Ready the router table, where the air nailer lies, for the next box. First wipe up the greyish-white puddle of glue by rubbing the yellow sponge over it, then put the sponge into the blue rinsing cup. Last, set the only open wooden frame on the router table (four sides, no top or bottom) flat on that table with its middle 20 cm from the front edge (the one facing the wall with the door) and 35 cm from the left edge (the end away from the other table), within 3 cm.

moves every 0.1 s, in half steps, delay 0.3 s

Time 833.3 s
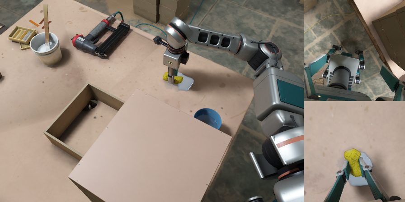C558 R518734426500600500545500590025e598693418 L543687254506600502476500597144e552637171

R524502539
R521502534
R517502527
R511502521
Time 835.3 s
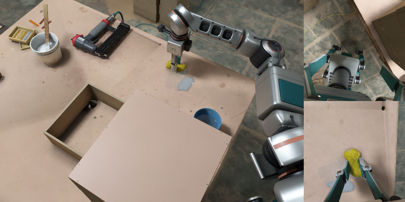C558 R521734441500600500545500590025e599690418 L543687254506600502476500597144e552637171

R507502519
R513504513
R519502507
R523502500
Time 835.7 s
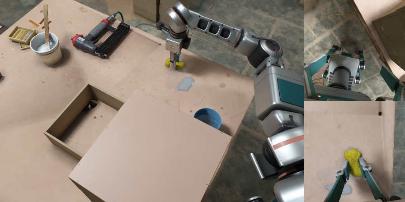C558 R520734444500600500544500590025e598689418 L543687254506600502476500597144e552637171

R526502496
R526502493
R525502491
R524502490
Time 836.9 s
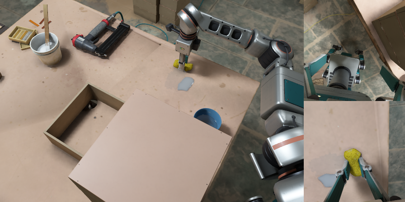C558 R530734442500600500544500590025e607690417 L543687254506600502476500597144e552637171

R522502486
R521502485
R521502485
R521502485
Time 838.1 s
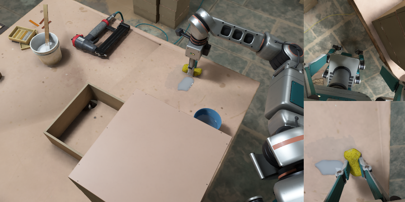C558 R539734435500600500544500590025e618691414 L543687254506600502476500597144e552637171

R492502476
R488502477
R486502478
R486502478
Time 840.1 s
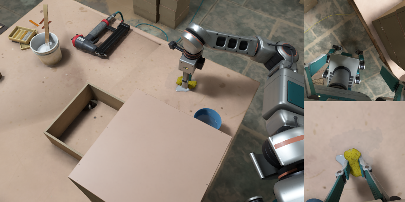C558 R532734419500600500544500590025e612693416 L543687254506600502476500597144e552637171

R486502478
R485502479
R486502478
R486502478
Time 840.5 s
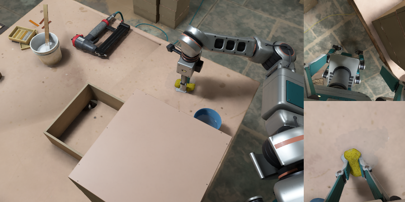C558 R529734415500600500544500590025e610693416 L543687254506600502476500597144e552637171

R486502478
R488502481
hold
hold
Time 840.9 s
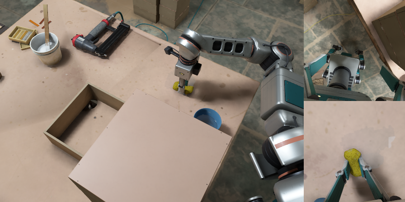C558 R527734412500600500545500590025e608693416 L543687254506600502476500597144e552637171

hold
hold
R498502501
R490502504
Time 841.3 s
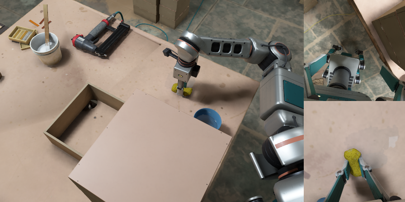C558 R526734410500600500544500590025e607693417 L543687254506600502476500597144e552637171

R482502509
R474502514
R470502516
R467502511
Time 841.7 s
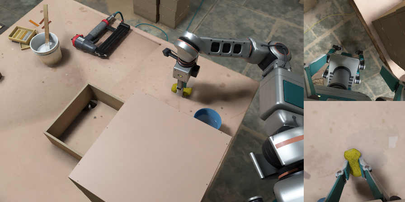C558 R526734410500600500544500590025e606693417 L543687254506600502476500597144e552637171

R467502504500498500500
R471502492
R478502483
R490502476
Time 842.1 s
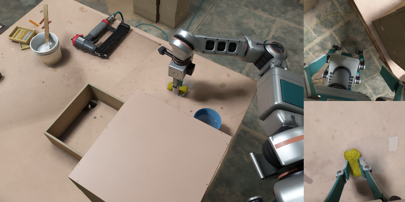C558 R521734412500600500545500590025e602692417 L543687254506600502476500597144e552637171

R502502473
R515502474
R524502478500498500500
R528502480
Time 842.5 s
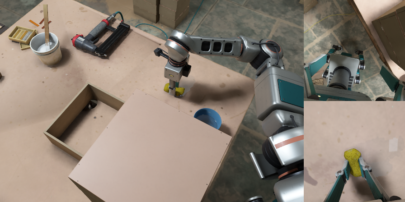C558 R518734410500600500544500590025e599691418 L543687254506600502476500597144e552637171

R530502484
R532502487
R533502493
R532502501499498498500
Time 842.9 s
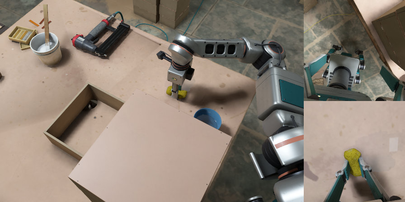C558 R521734406500600500543500590025e601692418 L543687254506600502476500597144e552637171

R530502510
R525502517
R519502523500498500500
R511502529
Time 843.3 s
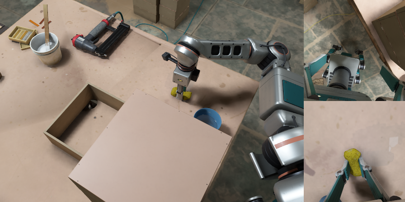C558 R526734405500600500543500590025e605692417 L543687254506600502476500597144e552637171

R502502529
R489502528
R480502524
R472502520500498500500
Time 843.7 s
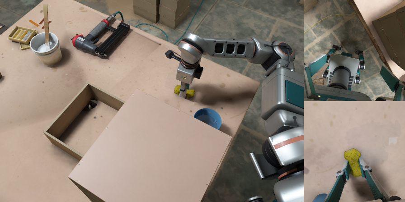C558 R529734408500600500542500591025e609692416 L543687254506600502476500597144e552637171

R470502516
R469502515
R469502515
R467502516
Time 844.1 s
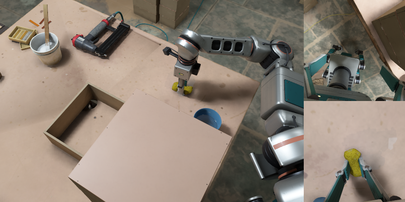C558 R526734412500600500541500591025e608691417 L543687254506600502476500597144e552637171

R467502516
R467502516
R468502513500498500500
R468502513
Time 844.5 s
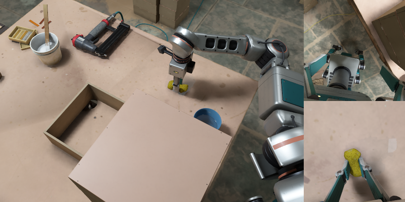C558 R521734414500600500541500591025e603690417 L543687254506600502476500597144e552637171

R468502513
R469502515501498502500
R469502515
R470502516
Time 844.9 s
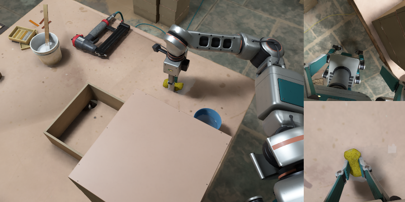C558 R517734416501600499540500591025e599689418 L543687254506600502476500597144e552637171

R471502518
R476502522500498500500
R484502527
R495502529
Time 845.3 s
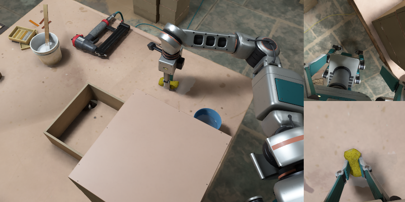C558 R512734419500600500540500592025e594688418 L543687254506600502476500597144e552637171

R505502530
R513502528
R519502526
R523502518500498500500
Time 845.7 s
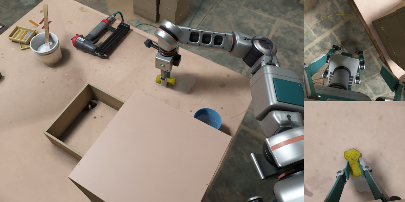C558 R510734422500600500539500592025e591688418 L543687254506600502476500597144e552637171

R528502511
R529502501
R531502493
R530502488
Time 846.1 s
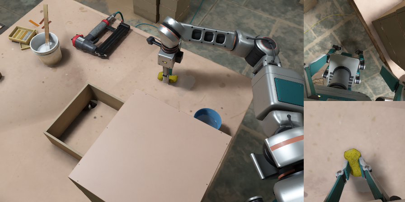C558 R512734426500600500538500592025e594687418 L543687254506600502476500597144e552637171

R531502485
R531502485
R533502484500498500500
R531502485
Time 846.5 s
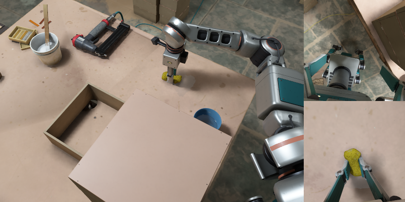C558 R517734425500600500538500592025e598687418 L543687254506600502476500597144e552637171

R531502485
R531502485
R532502487
R532502487499498498500
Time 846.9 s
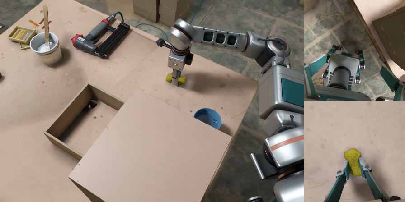C558 R521734423500600500538500593025e603688417 L543687254506600502476500597144e552637171

R532502487
R531502485
R530502484
R530502484
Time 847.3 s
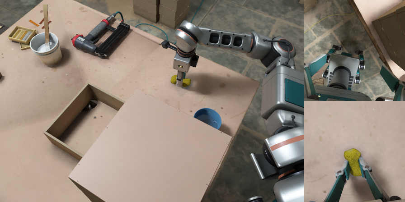C558 R526734421500600500537500593025e608688417 L543687254506600502476500597144e552637171

R530502484500498500500
R531502490
R532502499
R528502511
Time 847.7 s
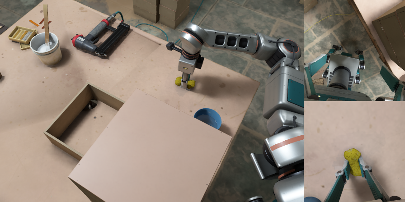C558 R530734419500600500537500593025e612688416 L543687254506600502476500597144e552637171

R524502520
R519502526499498498500
R518502529
R512502523
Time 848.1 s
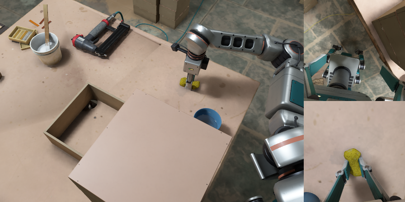C558 R536734418500600500536500593025e617688415 L543687254506600502476500597144e552637171

hold
hold
hold
hold
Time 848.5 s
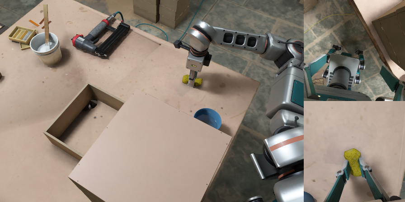C558 R538734422500600499535500594025e620687414 L543687254506600502476500597144e552637171

R495502503
R486502508
R477502512
R472502515
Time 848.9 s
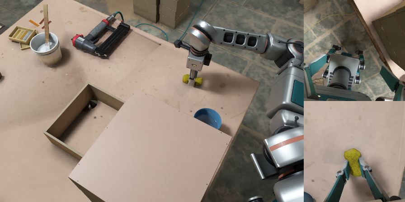C558 R538734422500600500535500594025e620687414 L543687254506600502476500597144e552637171

R470502516
R470502516
R469502515
R470502516
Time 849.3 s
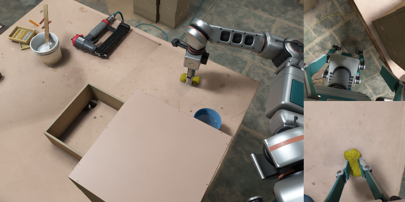C558 R535734424501600500535500594025e617686414 L543687254506600502476500597144e552637171

R469502515
R470502516
R470502516
R470502516
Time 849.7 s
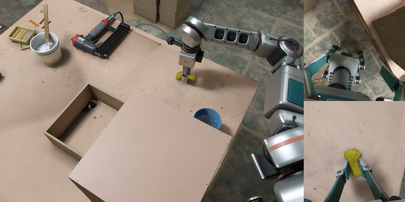C558 R531734426501600499535500594025e613686416 L543687254506600502476500597144e552637171

R470502516
R468502517501500502500
R470502516
R470502516
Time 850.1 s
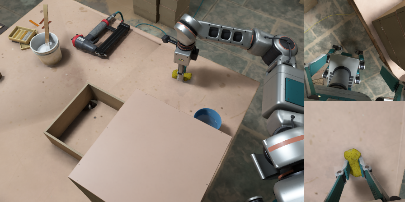C558 R526734429501600499535500594025e608685417 L543687254506600502476500597144e552637171

R470502516
R470502516
R471502518
R476502522
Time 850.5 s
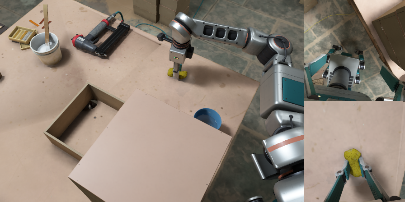C558 R522734431500600500535500594025e604685417 L543687254506600502476500597144e552637171

R484502527
R494502528
R504502528
R511502529
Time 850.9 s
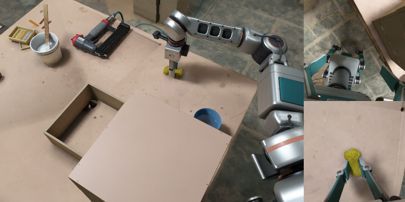C558 R518734434500600500535500594025e599684418 L543687254506600502476500597144e552637171

R516502530
R520502528
R521502527
R524502523
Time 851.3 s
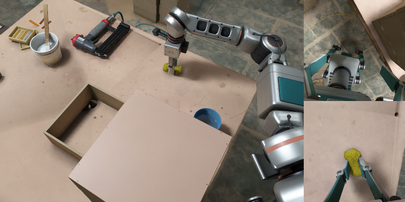C558 R518734438500600500535500594025e598683418 L543687254506600502476500597144e552637171

R528502518
R531502511
R533502503
R532502494
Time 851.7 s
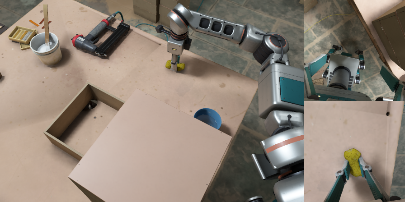C558 R521734442500600500535500594025e600683418 L543687254506600502476500597144e552637171

R530502488
R531502485
R529502482
R525502480
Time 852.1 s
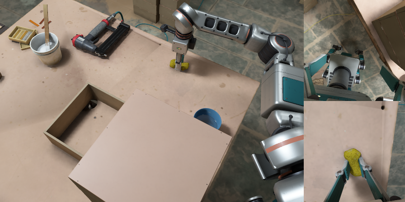C558 R526734443500600500535500594025e605683417 L543687254506600502476500597144e552637171

R523502476
R519502474
R517502471
R513502468
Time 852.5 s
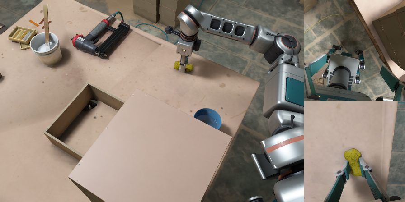C558 R530734440500600500535500594025e610683416 L543687254506600502476500597144e552637171

R513502468
R514502470
R515502472
R518502472
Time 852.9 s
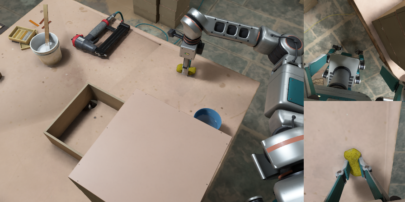C558 R533734436500600500535500594025e613683415 L543687254506600502476500597144e552637171

R521502473
R522502475
R519502474
R514502473
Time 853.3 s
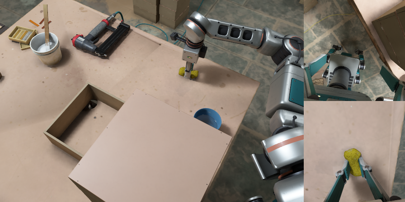C558 R535734431500600500535500594025e616683415 L543687254506600502476500597144e552637171

R505502471
R495502470
R488502470
R482502471
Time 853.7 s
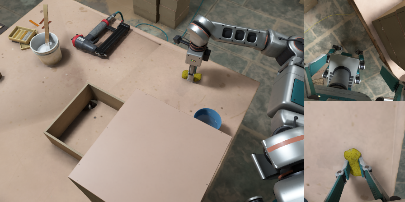C558 R538734428500600500535500594025e620683414 L543687254506600502476500597144e552637171

R480502472
R479502473
R479502473
R479502473
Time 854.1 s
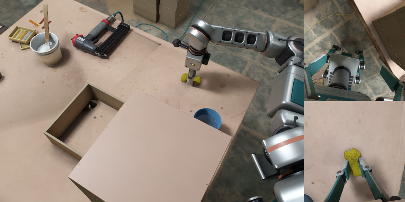C558 R537734423500600500535500594025e619684414 L543687254506600502476500597144e552637171

R479502473
R479502473
R479502473
R479502473
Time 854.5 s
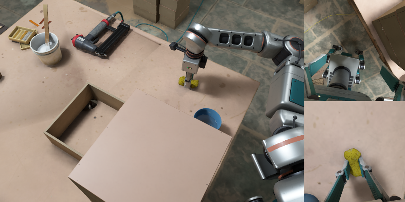C558 R533734419500600500535500594025e616684415 L543687254506600502476500597144e552637171

R479502473
R479502473
R480502472
R480502472
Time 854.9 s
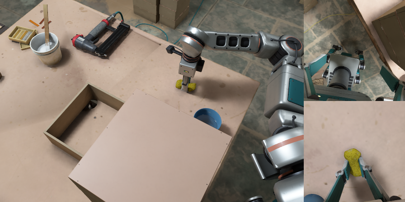C558 R530734414500600500535500594025e613684416 L543687254506600502476500597144e552637171

R482502471
R482502471
R485502476
hold
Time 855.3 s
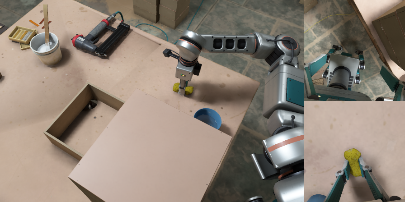C558 R527734410500600500535500594025e610684416 L543687254506600502476500597144e552637171

hold
hold
hold
R500496500
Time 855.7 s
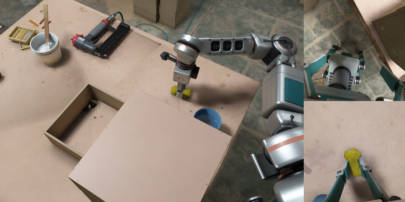C558 R525734407500600500535500594025e607685417 L543687254506600502476500597144e552637171

R500492500500498500500
R500480500500494500500
R500468500500490500500
R500452500500486500500
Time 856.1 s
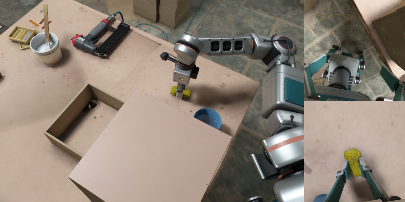C558 R525734407500600500535500594025e607685417 L543687254506600502476500597144e552637171

R499442498500484500500
R499430498500482500500
R500424496500480500500
R502416492500478500500
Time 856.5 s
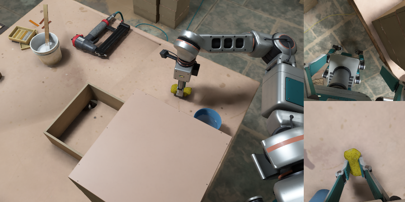C558 R525729407500600500530500595025e607683417 L543687254506600502476500597144e552637171

R505414485500476500500e486464497
R511414472500474500500e491464496
R519422455500472500500e492468495
R528440435499472498500
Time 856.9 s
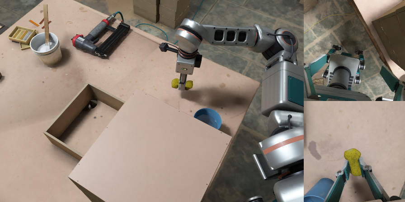C558 R525719406500600500521500598025e605677417 L543687254506600502476500597144e552637171

R537462420499472498500
R541480411499470498500
R543492407499470498500
R543496410499472498500
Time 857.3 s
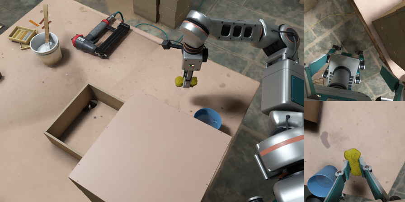C558 R528705399500600500505500600025e604672416 L543687254506600502476500597144e552637171

R542498412497474499500
R541502415497474499500e484520505
R540504416497476499500
R535506424500478500500
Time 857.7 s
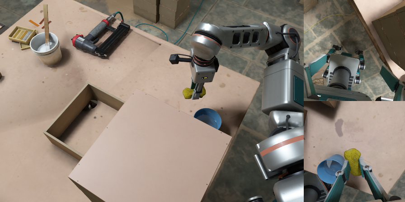C558 R534703386500600500491500600025e605672416 L543687254506600502476500597144e552637171

R530510432499480498500
R526514444499482498500
R520518457497486499500
R516516469497490499500
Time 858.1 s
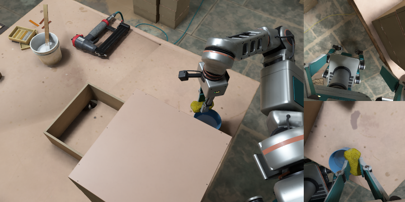C558 R540704374500600500478500598025e602675417 L543687254506600502476500597144e552637171

R511514479
R507510489499496498500
hold
R502502499500498500500
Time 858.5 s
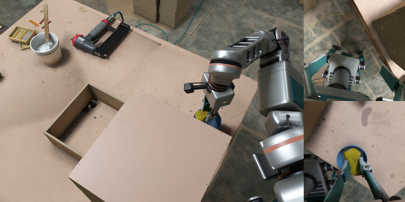C558 R543706365500600500470500595025e599677417 L543687254506600502476500597144e552637171

hold
hold
hold
R500504500
